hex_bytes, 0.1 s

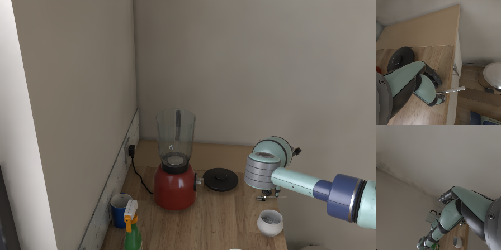R 828 478 1017, -97 -8 -24, -25 8 97, 96, tips 15 -12 123, 21 106 124, 4 106 125, -13 107 122. L 360 944 1193, 24 92 -31, 55 -39 -74, 25, tips 15 -27 124, 24 -68 126, 7 -67 125, -10 -41 66. Camera 1876, 1 48 88, 100 -3 0

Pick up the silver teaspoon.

80080080080080080000080080080080080080080080080080080080080C8417748027A4836AF5800800800800800800800800800800800800
